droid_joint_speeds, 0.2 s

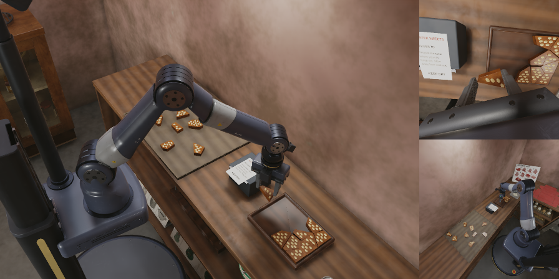R joints 27 47 72 0 61 -55, 526 -241 128, -1 0 -100, 47 -88 0, 52. Torso joints 497. Base. Camera -34 -854 1130, 35 63 -69, 87 -49 0

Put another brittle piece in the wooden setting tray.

[0.11, 0.19, -0.36, 0.00, 0.18, -0.82, 0.57, 0.000, 0.000, 0.000, 0.00]
